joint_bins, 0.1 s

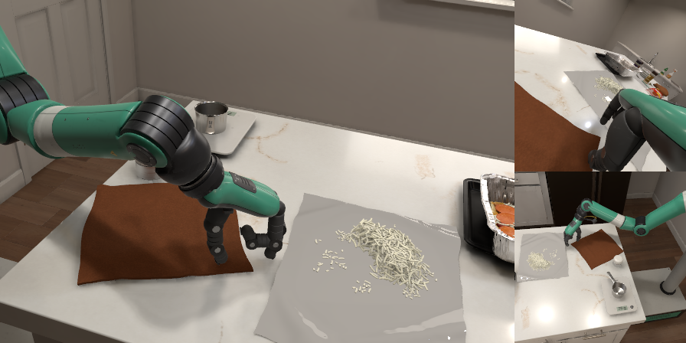R joints 21 32 78 28 -84 -45, 760 -135 35, 1 2 -100, 88 47 2, 38, tips 22 18 153, 22 98 154, 9 55 93. Camera 904 -684 544, -21 82 -53, 96 29 7

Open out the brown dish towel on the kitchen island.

128 128 126 128 127 125 66 128 128 128 128 128 128 128 128 128
